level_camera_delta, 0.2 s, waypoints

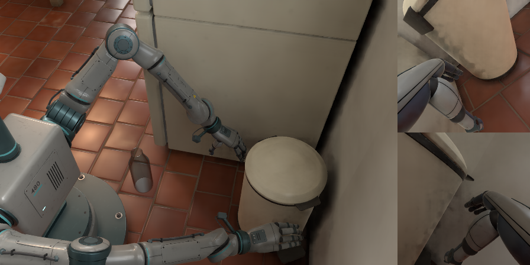R 237 1029 476, 59 77 25, 79 -62 5, 93, tips 15 -10 122, 21 103 119, 4 105 123, -13 105 119, -28 102 98. L 99 1076 806, 0 100 0, -96 0 26, 93, tips 15 10 122, 21 -103 119, 4 -105 123, -13 -106 119, -28 -102 98. Camera 1284, 0 76 65, 100 0 0

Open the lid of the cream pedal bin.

R510502519501501499500t500500500i500500500m500500500r500500500l500500500 L500500500
